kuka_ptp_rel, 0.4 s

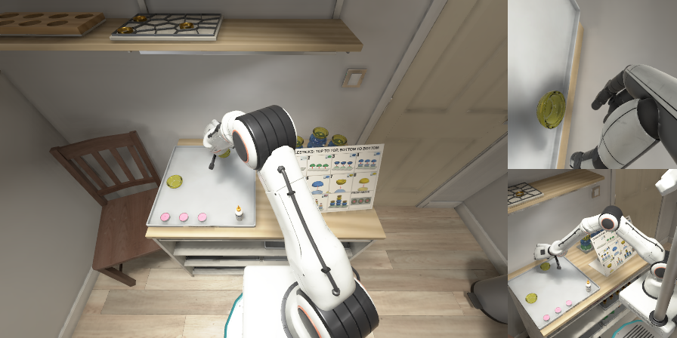R joints -29 46 90 -127 22 69, 796 301 110, 57 -42 -71, 60 80 1, 57, tips 21 13 177, 21 120 178, 9 62 105, -14 57 94, -30 56 85. Torso joints 586. Base. Head 0 50. Camera 19 158 828, 64 0 -77, 0 -100 0

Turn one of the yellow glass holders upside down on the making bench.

PTP_REL {A1 -1.73, A2 4.51, A3 -1.99, A4 -7.89, A5 2.60, A6 4.72}
GRIP(57.5)
